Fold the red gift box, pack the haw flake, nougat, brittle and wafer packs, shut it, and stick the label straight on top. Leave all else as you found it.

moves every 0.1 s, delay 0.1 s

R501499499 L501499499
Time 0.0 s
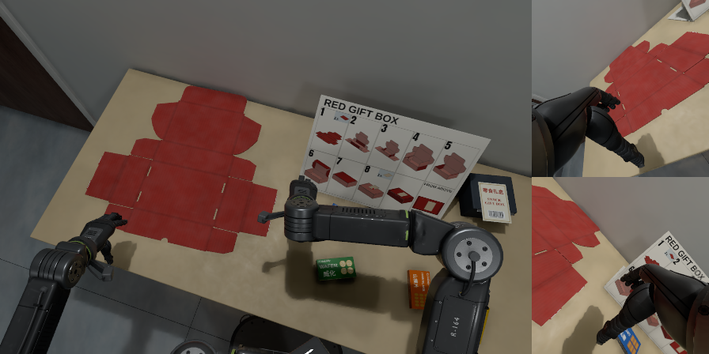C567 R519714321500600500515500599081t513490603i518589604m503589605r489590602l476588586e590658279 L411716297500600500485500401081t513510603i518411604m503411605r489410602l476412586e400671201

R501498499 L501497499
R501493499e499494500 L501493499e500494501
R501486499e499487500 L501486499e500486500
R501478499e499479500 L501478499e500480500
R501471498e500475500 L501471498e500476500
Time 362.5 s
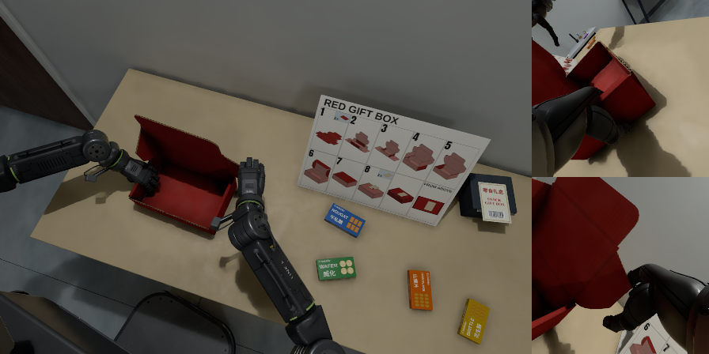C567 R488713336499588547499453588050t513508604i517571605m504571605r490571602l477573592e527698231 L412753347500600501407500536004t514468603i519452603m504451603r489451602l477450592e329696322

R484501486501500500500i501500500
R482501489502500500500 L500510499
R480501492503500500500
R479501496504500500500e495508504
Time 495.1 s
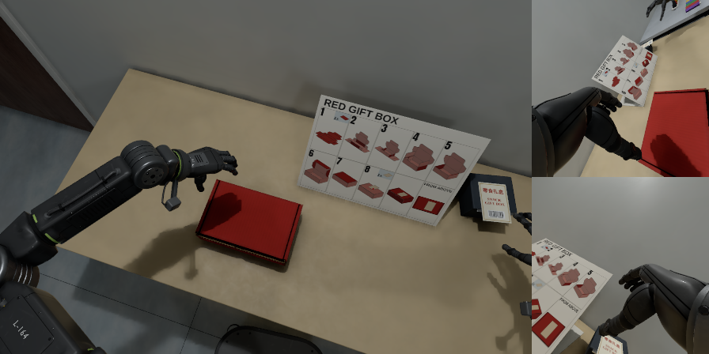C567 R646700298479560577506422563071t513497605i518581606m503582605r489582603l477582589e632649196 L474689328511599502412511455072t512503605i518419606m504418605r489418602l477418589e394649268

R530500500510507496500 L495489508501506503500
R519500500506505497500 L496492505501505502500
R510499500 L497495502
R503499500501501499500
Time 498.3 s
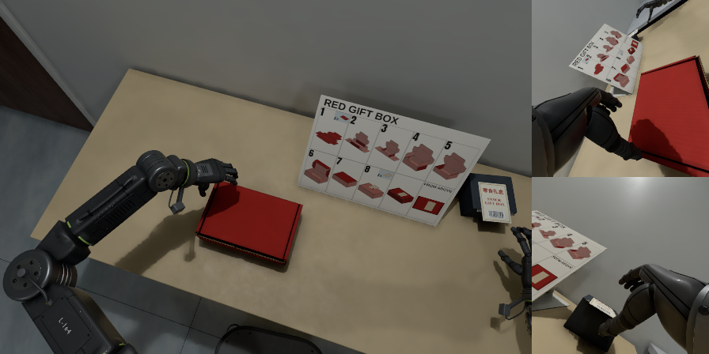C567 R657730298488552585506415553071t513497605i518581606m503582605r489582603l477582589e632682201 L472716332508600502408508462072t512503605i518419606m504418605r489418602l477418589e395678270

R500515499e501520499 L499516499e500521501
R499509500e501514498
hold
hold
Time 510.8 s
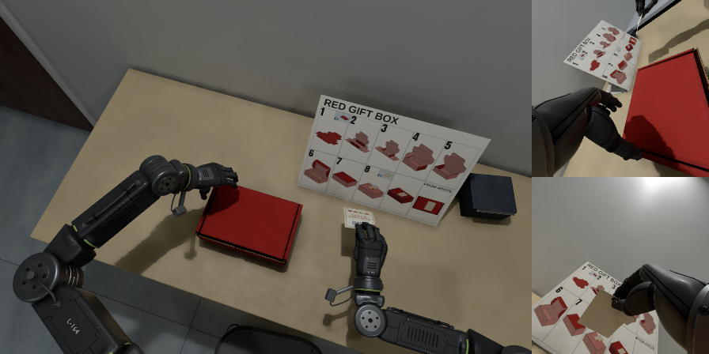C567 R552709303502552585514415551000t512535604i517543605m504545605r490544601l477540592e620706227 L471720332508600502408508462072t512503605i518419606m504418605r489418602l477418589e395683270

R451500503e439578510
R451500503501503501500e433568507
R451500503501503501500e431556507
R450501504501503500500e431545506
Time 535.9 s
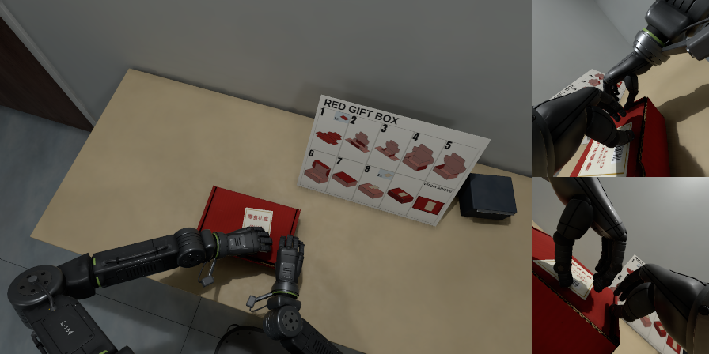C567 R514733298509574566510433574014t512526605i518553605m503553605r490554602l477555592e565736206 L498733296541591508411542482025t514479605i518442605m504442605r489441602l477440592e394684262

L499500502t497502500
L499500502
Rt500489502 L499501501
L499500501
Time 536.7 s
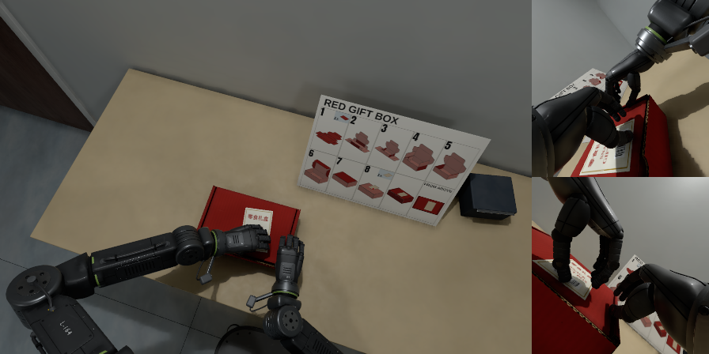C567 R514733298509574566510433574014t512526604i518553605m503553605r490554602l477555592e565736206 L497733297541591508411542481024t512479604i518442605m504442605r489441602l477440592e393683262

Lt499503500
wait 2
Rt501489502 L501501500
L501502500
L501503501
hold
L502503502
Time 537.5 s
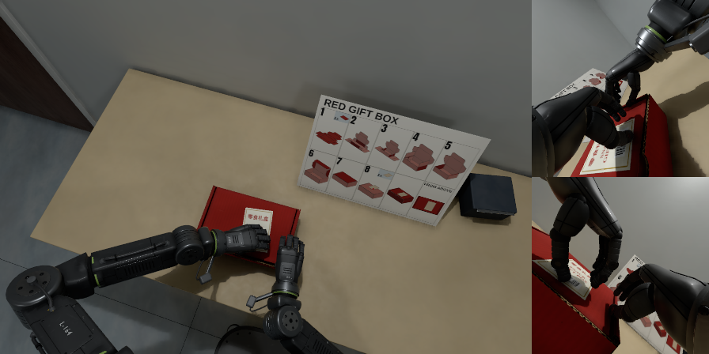C567 R514733298509574566510433574014t513526604i518553605m503553605r490554602l477555592e565736206 L497733297541591508411542482024t513479604i518442605m504442605r489441602l477440592e393683262

Lt498504501
hold
L502504501
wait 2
L502503501t496505501
R501503501
hold
Rt501488501 L501504501
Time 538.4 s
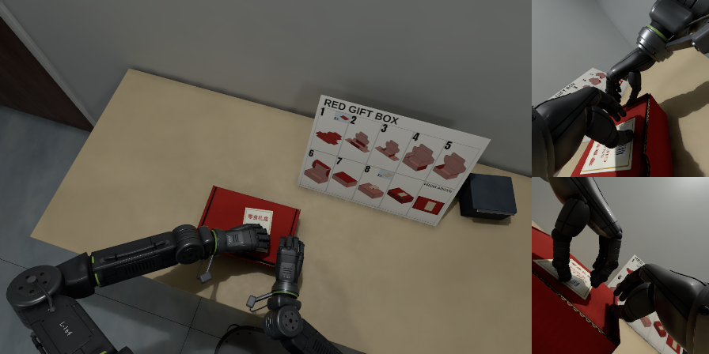C567 R514733298509574567510433574014t513527604i518553605m503553605r490554602l477555592e565736206 L497733297541591508411542481024t514479604i518442605m504442605r489441602l477440592e394683262

L500504502t496506501
Lt495506501
L500503503
R501503500 L499503503
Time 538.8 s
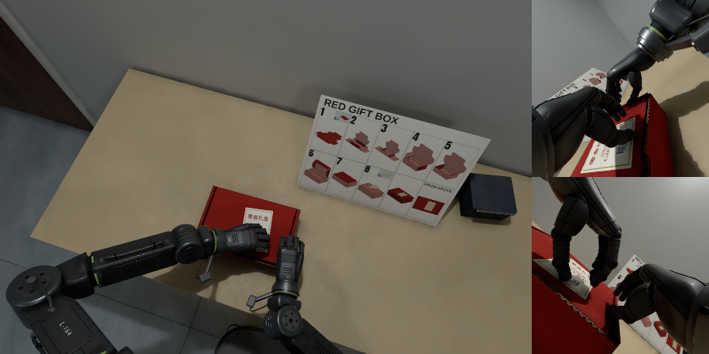C567 R514733298509574567510433574014t513526604i518553605m503553605r490554602l477555592e565736206 L497733298541591508411542481023t514477604i518442605m504442605r489441602l477440592e393683262

L499503503t494508501
Rt500488502 L499503502t493509501
L499503502
Rt500488503 L498503502t492511500
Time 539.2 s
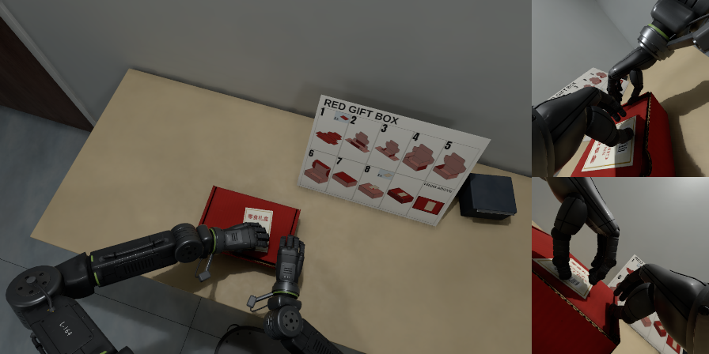C567 R514733298509574567510433573014t513526603i518553605m503553605r490554602l477555592e566736206 L496733298541591508411542481022t514476604i518442605m504442605r489441602l477440592e393683262

L498503503
Lt493512500
L499503502t494512501
Rt499487502 Lt495513501
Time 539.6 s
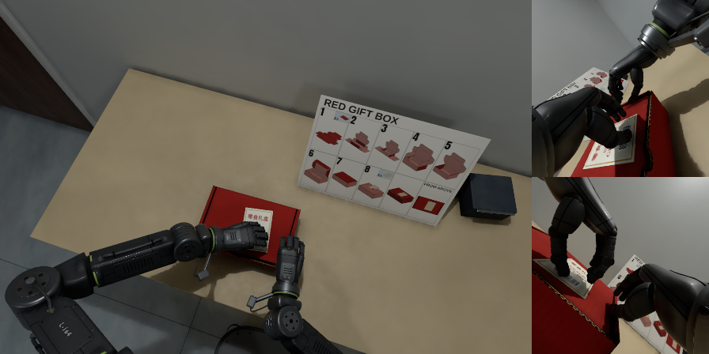C567 R514733298509574567510433574013t513527604i518553605m503553605r490554602l477555592e566736206 L496733299541591508411542481022t512477603i518442605m504442605r489441602l477440592e393683262

L499504501
Rt499486502 L500504501t495514501
Lt496514502
Lt496515502
Lt496516502
Rt498485501
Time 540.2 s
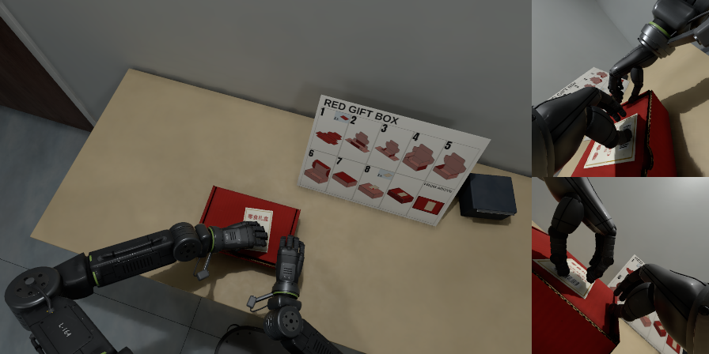C567 R514733298509574567510433573013t513527604i518553605m503553605r490554602l477555592e565736206 L495733299541591508411542481022t512477604i518442605m504442605r489441602l477440592e393683262

Lt496517501
hold
L500500500t496518501
Rt498485502 L500497500t496519501
L498494500500501501500
L491492502500503503500t498515500
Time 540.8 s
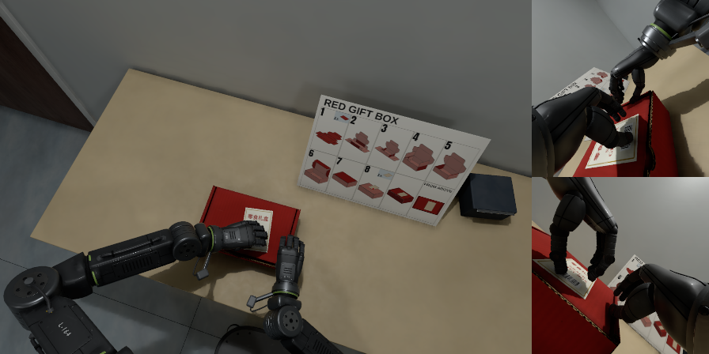C567 R514733298509574567510433574014t513526604i518553605m503553605r490554602l477555592e565736206 L495732299541591508411541482030t510485605i518442605m504442605r489441602l477440592e393682262

L482491503500505505500
L477491504500507507500t501504500
L475493503500508508500t503490500
L476496504499508509500t503486500
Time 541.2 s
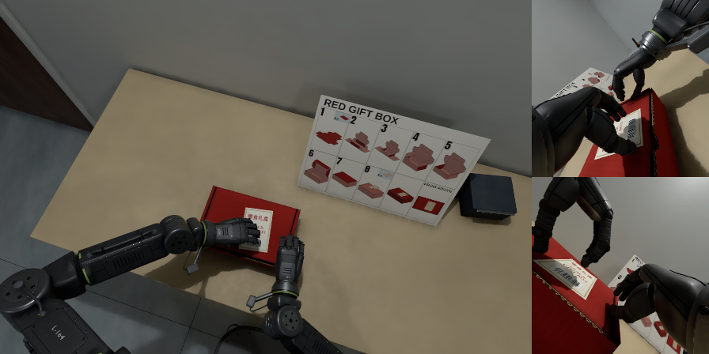C567 R514733298509574566510433574014t512526604i518553605m503553605r490554602l477555592e565736206 L488730300535594505407535488038t510493605i518442605m504442605r489441602l477440592e390679260

L476499504499507510500t502487499
L476500505499507511500
L476501504500507511500
L479501503500507510500
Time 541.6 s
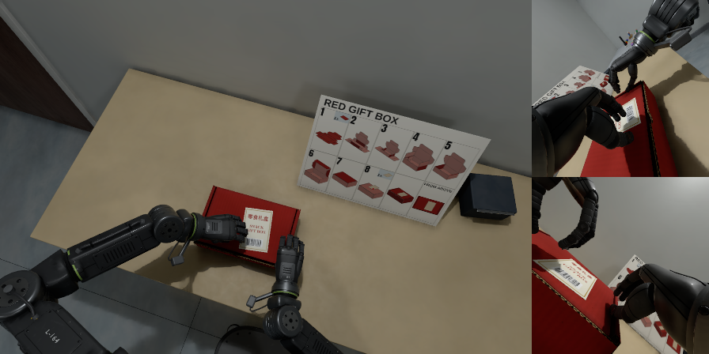C567 R514733298509574566510433574014t512526604i518553605m503553605r490554602l477555592e565736206 L479730302524597502403524496026t512480604i518442605m504442605r489441602l477440592e389676259

R501502500t499485502 L482501502500506508500
L486501502499505507500
R501503500 L490501502499503505500
L494500501
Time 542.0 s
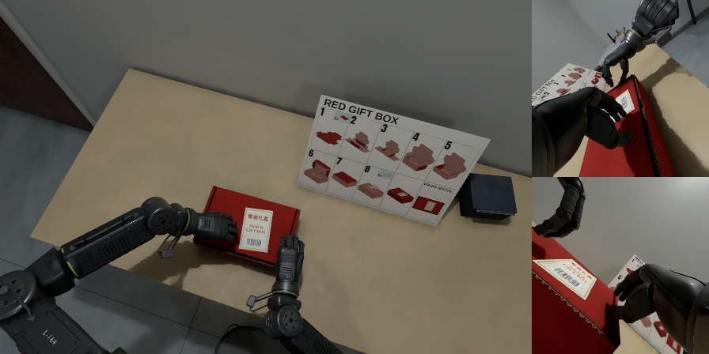C567 R514733299509574566510433574015t512526604i518553605m503553605r490554602l477555592e565736206 L473730303515599500401515502025t512480604i518442605m504442605r489441602l477440592e389675259

R501503500 L498500500500501502500
hold
Rt500486502
hold
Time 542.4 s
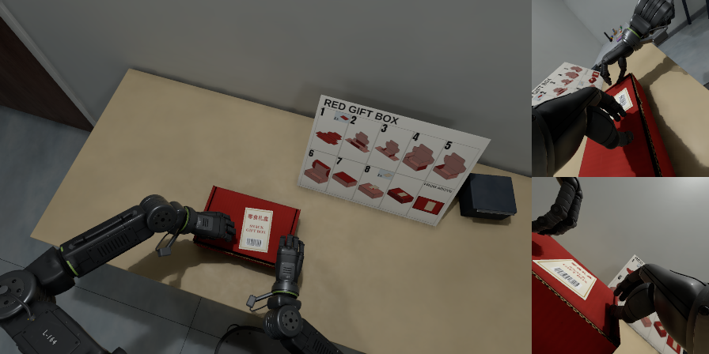C567 R514733299509574566510433574015t513526604i518553605m503553605r490554602l477555592e565736206 L472730303514599500401514503025t512480604i518442605m504442605r489441602l477440592e389675259

hold
Lt504498500i500496501m500499500
Lt524487498i501480500m499490502r500496501l500499500
Lt540471488i502460493m499465502r499479502l497492500
Rt500487502 Lt540456474i504448481m500442489r497455494l493477495
Lt519449464i503460479m501445480r496446481l491465486
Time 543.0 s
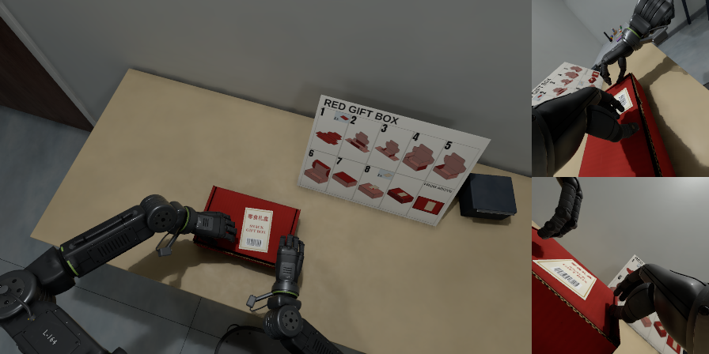C567 R514733299509574566510433574015t513526604i518553605m503553605r490554602l477555592e565736206 L472730303514599500401514503034t543463600i520414603m503420609r489429605l475435592e389675259

Lt497458468i502478484m501464480r497462481l493470484
Lt487474480i501491491m500485488r499482487
Lt489489492i500495495m500494494r500492492l499493494
Lm500497497l499495494
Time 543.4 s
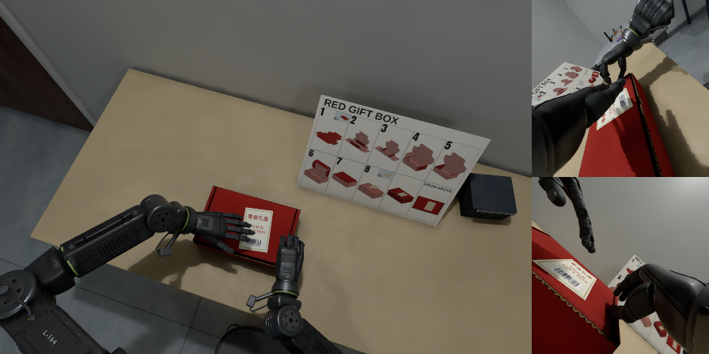C567 R514733299509574566510433574014t513526604i518553605m503553605r490554602l477555592e565736206 L472730303514599500401514503025t550415564i522382584m504373588r485382586l467401576e389675259

Lt498498499m500497497l499496496
L501500498500500502500i500499499m500497497
L502501496500500504500t499500501m500498498
L502501494500500507500t499500500
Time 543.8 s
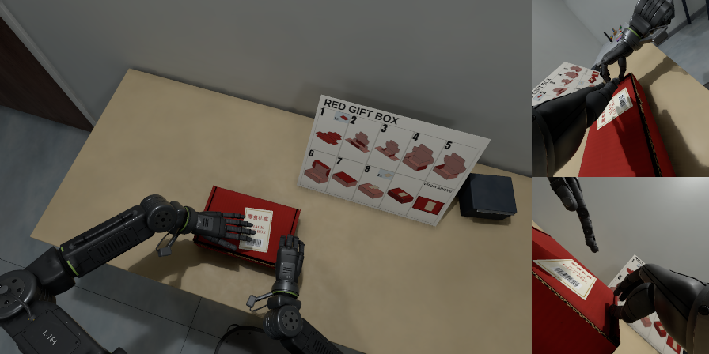C567 R514733299509574566510433574014t513526604i518553605m503553605r490554602l477555592e565736206 L472730303513599500401513503025t547413562i522380581m504371586r485379582l466397572e389675259

L503502493500500508500
Rt500488503 L502502492500500509500l500500499
L502503493501500509500
L502503493501500509500l500500499
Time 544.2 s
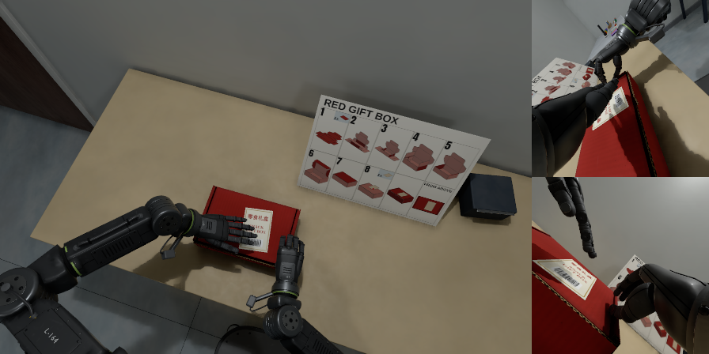C567 R514733298509574566510433574014t512526605i518553605m503553605r490554602l477555592e565736206 L472731301504600500400504503025t546413562i522380581m504370585r485379582l466397572e390675261

L503504493500500508500
R502503501t501487501 L504506492500500508500
Rt501486501 L504507493500500506500l500500501
L503508494
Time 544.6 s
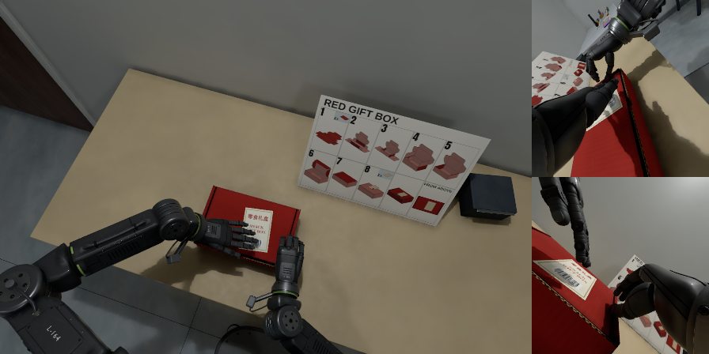C567 R514733298509574566510433574014t513526605i518553605m503553605r490554602l477555592e565736206 L473733298494600500400494503025t546413562i522380581m504370585r485379582l466397571e391676263

L502508495
Rt500487501 L502507495
R501502500
L501502498
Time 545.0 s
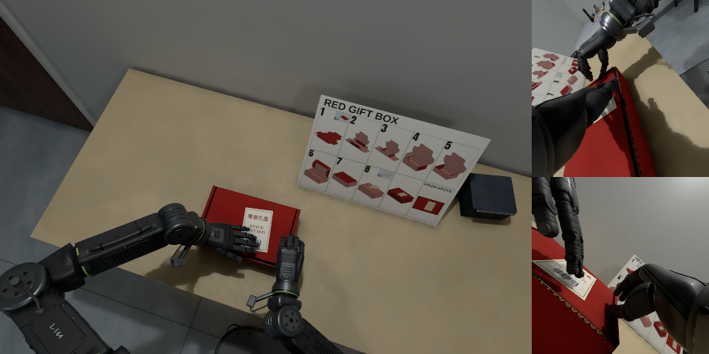C567 R514733299509574566510433574014t513526605i518553605m503553605r490554602l477555592e565736206 L473736297492600500400492502025t546413562i522380581m504370585r485379582l466397572e392677263

R501503500
Rt499487501
Rt499488501
R501502500
hold
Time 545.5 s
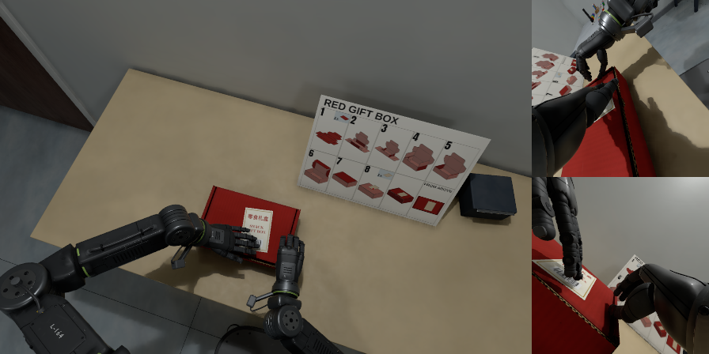C567 R514733299509574566510433574015t513525604i518553605m503553605r490554602l477555592e565736206 L473736297492600500400492503025t546413562i522379581m504370585r485379582l466397572e392677262

R501502500 L501501499
L501503499
L501504499
Rt499489501 L501504499
L501504499
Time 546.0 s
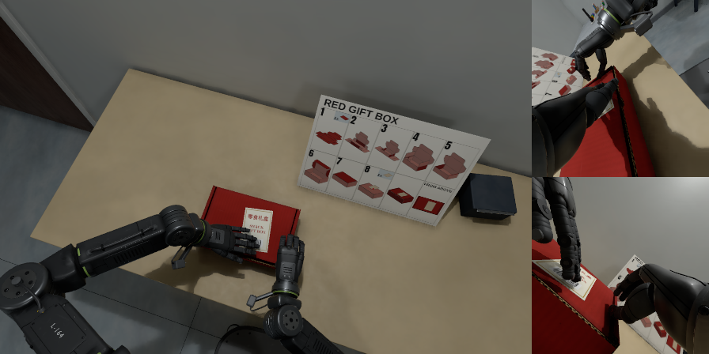C567 R514733299509574566510433574015t513525604i518553605m503553605r490554602l477555592e565736206 L473737297492600500400492503025t546413562i522380581m504370585r485379582l466397572e392677262

L501504500
Rt499490502 L501503500
R501503499 L501503500
L500503499m500501501
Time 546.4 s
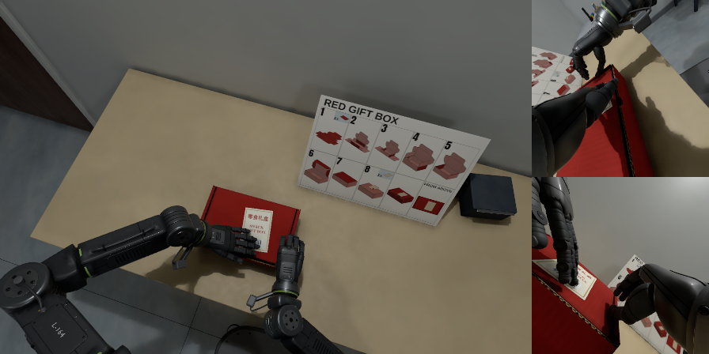C567 R514733299509574566510433574015t513525604i518553605m503553605r490554602l477555592e565736206 L473739297492600500400492503025t546413562i522380581m504370585r485379582l466397572e392678263

Rt499490502 L500504499m500501501
Lm500501501
Lm500501500
L501502500500500502500m500502501
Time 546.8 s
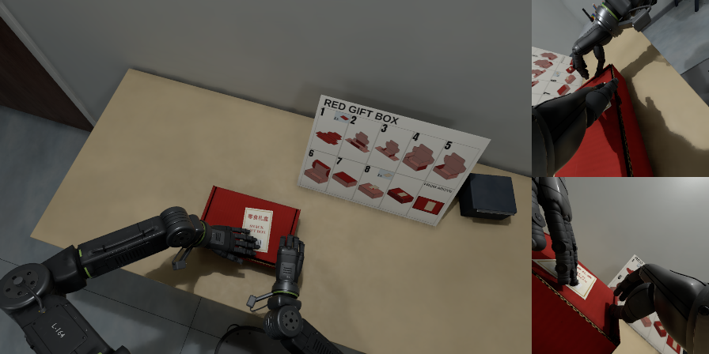C567 R514733298509574566510433574014t513526604i518553605m503553605r490554602l477555592e566736206 L473739296493600501400493502026t546413562i522380581m504370584r485379582l466397572e392678262

Lm500501500
L500502500m500502502
L499503500m500501500
L498503501m500503502
Lm500502500
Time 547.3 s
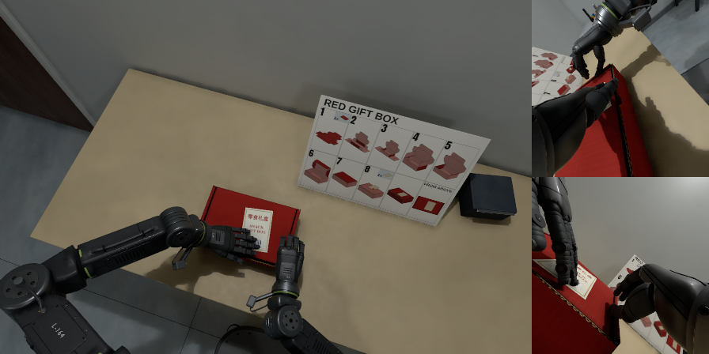C567 R514733298509574566510433574014t513526604i518553605m503553605r490554602l477555592e566736206 L473739297493600501400493502026t546413562i522380581m504369584r485379582l466397572e392678262

L498502501m499503501
L498502501m499502500
R501503500 L498502501m498502500
L498502501m498503502r499501501
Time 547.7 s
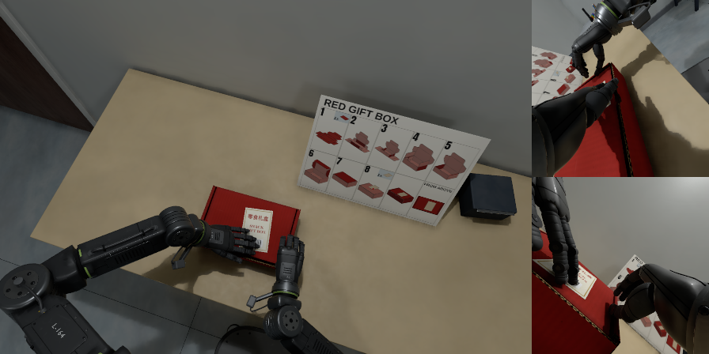C567 R514733298509574566510433574014t513527604i518553605m503553605r490554602l477555592e565736206 L473740297493600501400493503026t546413562i522379581m505369581r486378581l466397572e392678262

L498502501m498503503
L498502501m499504505
L498502501
Rt498488502 L498502501i500501501m499504506
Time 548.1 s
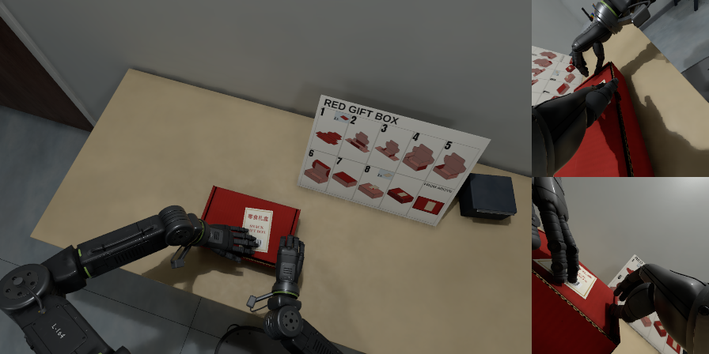C567 R514733298509574566510433574013t513527604i518553605m503553605r490554602l477555592e566736206 L472740298493600501400493503026t546413562i522379581m504369580r486377580l466397572e392678262

L498502501m499505507r499502503
L499503501
Rt498487502 Lm499505508
Li500501501m498506508r499503503
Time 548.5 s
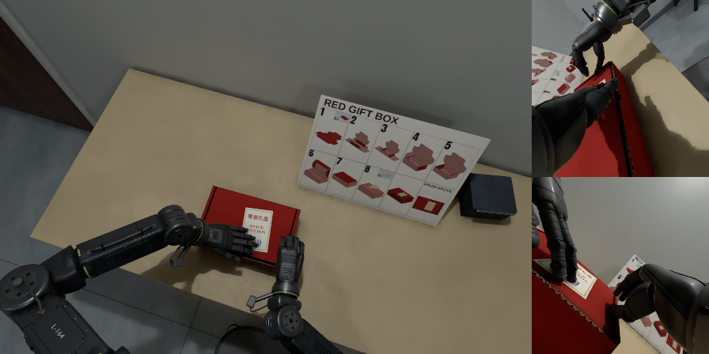C567 R514733298509574566510433574013t513527604i518553605m503553605r490554602l477555592e565736206 L472740298493600501400493503026t546413562i522379581m504368580r485377580l466397572e392678262

Lr499503504
Li500501501
L499503500i500501502m498506508
Lm498507508r499503503
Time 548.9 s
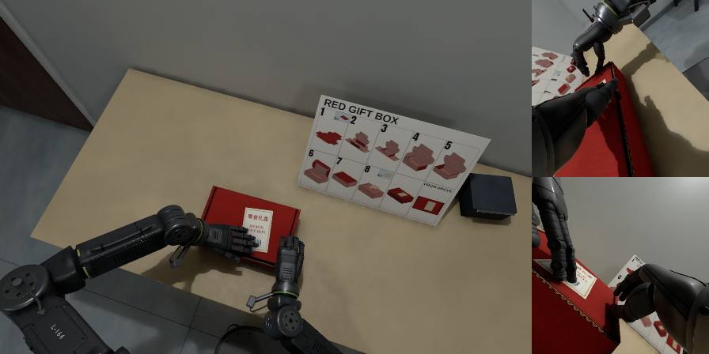C567 R514733298509574567510433574013t513527604i518553605m503553605r490554602l477555592e565736206 L472740298494600501400494503026t546413562i522380581m504368581r485377581l466397572e391678262

Rt498486502 Li500500501m497508509
Li500501501m497509511
Lr499502502
L498503501i500502502m497511512r499503503
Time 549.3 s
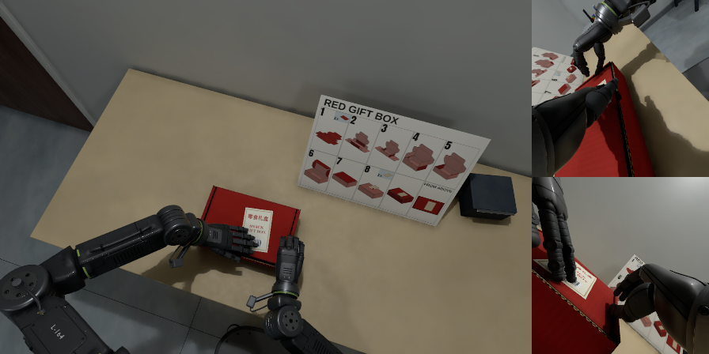C567 R514733298509574567510433574013t513527604i518553605m503553605r490554602l477555592e565736206 L472740298494600501400494503026t546413562i522380582m504368582r485378582l466397572e391678262

L497503502i500501500m497512512
L496503503i500500499r500502502
L495504503i500499498
Rt498485502 L494504503
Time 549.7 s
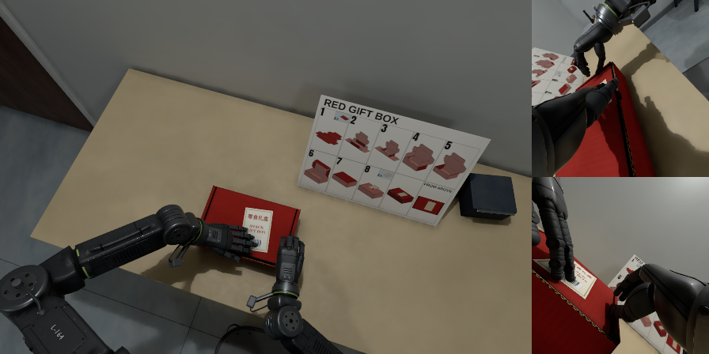C567 R514733298509574567510433573013t513527604i518553605m503553605r490554602l477555592e565736206 L472740298494600501400494503025t546413562i522381582m504369583r485379583l466397572e391678262

L494503503
L495503503m497512512
L496503502m497513513r500501501
hold
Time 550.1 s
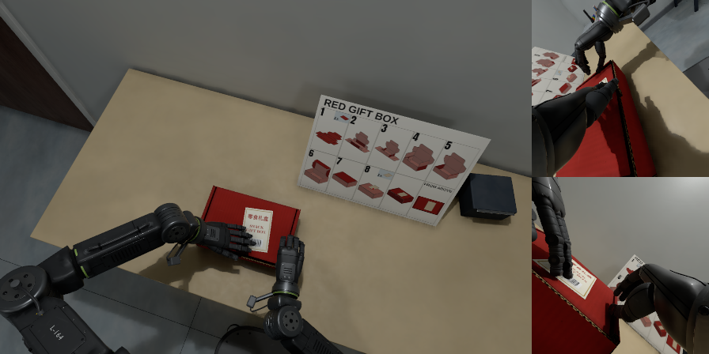C567 R514733298509574567510433573014t513527604i518553605m503553605r490554602l477555592e565736206 L470740299494600501400494503026t546413562i522380581m504369583r485379583l466397572e391678261

Rt497485502 Lm497514513
hold
Lm497514514
Lm497514514r501500501
L500500500500500500500m497515514
R501503501t497484502 L499498500500500501500m497515514r501500500
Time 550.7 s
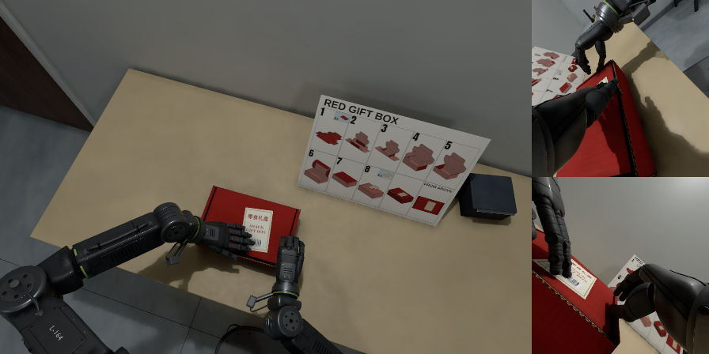C567 R514733298509574567510433573014t513527604i518553605m503553605r490554602l477555592e565736206 L470740299494600501400494503025t546413562i522380581m504370584r485379583l466397572e391677261

L498496500499499503500r500499499
L499492501
L502487501499500503500m499511509
L508485502499503501500m500508506r499498498
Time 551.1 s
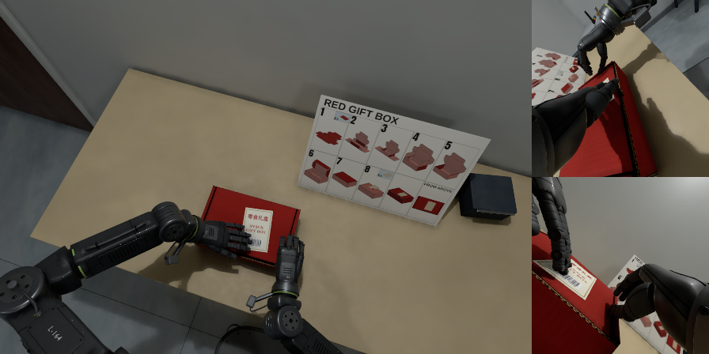C567 R514733298508574567510433574014t512526605i518553605m503553605r490554602l477555592e565736206 L470737299494600501400494503021t546413562i522380581m502378592r486378582l466397572e391677261

R501503500 L513485503499505499500
L515488503499506498500m502493494r500499498
R502503500t498485501 L514490502499506497500m502490492
L511493501500505497500
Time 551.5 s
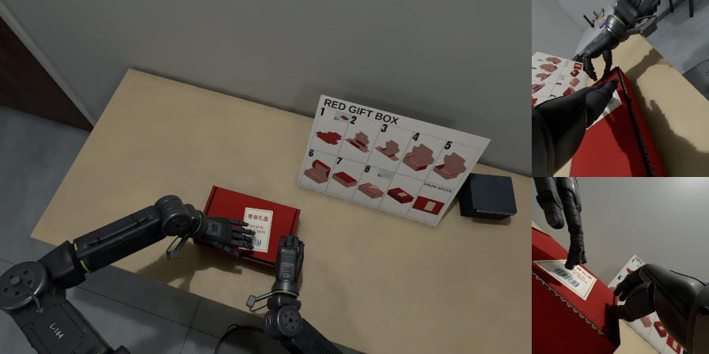C567 R514733299508574566510433574014t512526605i518553605m503553605r490554602l477555592e565736206 L474733301495600500400495508020t546413562i522380581m502380594r485378582l466397572e393677264

L508495501500504498500m501494494r500499499
R501502500t498485501 L506497500m500496496
Lm500497497
Lr500498498
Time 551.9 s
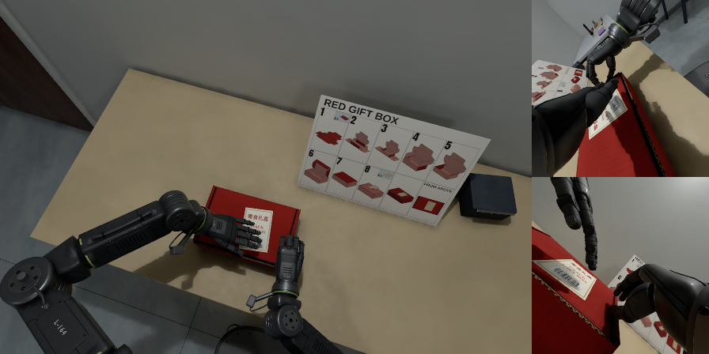C567 R514733299509574566510433574015t512525604i518553605m503553605r490554602l477555592e565736206 L476731301497600500401498513024t546413562i522380581m503372586r485378582l466397572e394678266

R501503499
Rt499487502
hold
Lt503502501i499501502m500501501
Rt499487502 Lt516516510i496508509m500519514r500506506l500501501
Lt518540525i493516515m500559518r501540520l502518512
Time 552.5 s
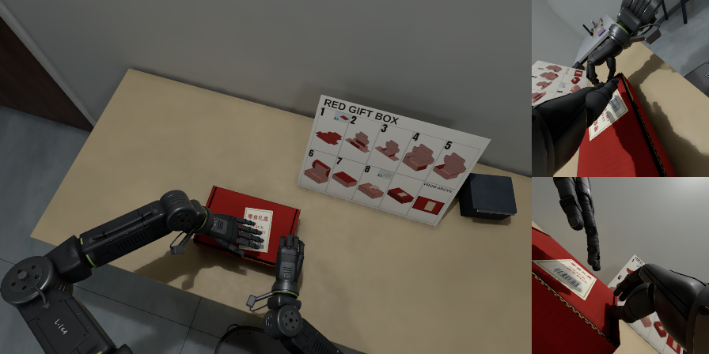C567 R514733299509574566510433574015t512526604i518553605m503553605r490554602l477555592e565736206 L476731301497600500401498513025t548414563i522380582m503372587r485378582l466397572e394678266

Lt500564537i492523517m501585491r504576506l510553511
Lt464577534i494522514m502570466r506578472l515566487
Lt451562519i497517509m502535462r505549457l512550467
Lt463538504l509520468
